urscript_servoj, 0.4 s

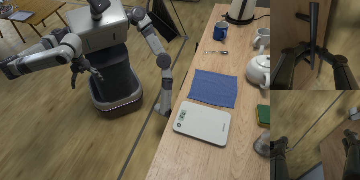R joints 132 49 -79 105 -76 107 149, 564 -171 877, 0 0 -100, 0 100 0, 126, tips 0 -75 146, 12 74 147, -12 74 147. L joints 75 19 -113 39 -146 58 -60, 599 386 182, 25 62 -74, -55 -54 -64, 0, tips 0 4 143, 12 -7 145, -12 -14 145. Torso joints 23. Camera 1327 -98 1576, -65 14 -75, 34 93 -12
servoj([2.2992, 0.8492, -1.3782, 1.8306, -1.3242, 1.8749, 2.6061]) # right
rq_move(0) # right
set_thumb([0.000, -0.075, 0.146]) # right
set_index([0.012, 0.074, 0.147]) # right
set_middle([-0.012, 0.074, 0.147]) # right
servoj([1.3050, 0.3262, -1.9701, 0.6887, -2.5468, 1.0044, -1.0458]) # left
rq_move(255) # left
set_thumb([0.000, 0.004, 0.143]) # left
set_index([0.012, -0.007, 0.145]) # left
set_middle([-0.012, -0.014, 0.145]) # left
set_torso([0.023])

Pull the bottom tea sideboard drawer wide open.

servoj([2.2977, 0.8500, -1.3789, 1.8315, -1.3252, 1.8733, 2.6058]) # right
servoj([1.3068, 0.3307, -1.9845, 0.7486, -2.5595, 1.0455, -1.0001]) # left
set_thumb([0.000, -0.016, 0.130]) # left
set_index([0.012, 0.008, 0.137]) # left
set_middle([-0.012, 0.005, 0.137]) # left
